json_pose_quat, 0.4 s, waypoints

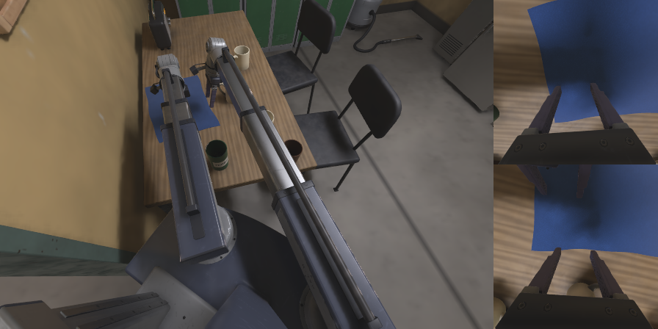R 539 544 60, -21 16 -96, 62 78 0, 58. L 422 590 51, 0 0 -100, 62 79 0, 58. Camera 16 36 733, 41 24 -88, 51 -86 0
{"right": {"position": [0.539, 0.544, 0.060], "rotation": [0.126, -0.328, -0.935, -0.044], "gripper": 0.058}, "left": {"position": [0.422, 0.590, 0.051], "rotation": [0.001, -0.327, -0.945, 0.001], "gripper": 0.058}}

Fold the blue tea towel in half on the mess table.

{"right": {"position": [0.539, 0.544, 0.022], "rotation": [0.125, -0.328, -0.935, -0.044]}, "left": {"position": [0.422, 0.590, 0.013]}}
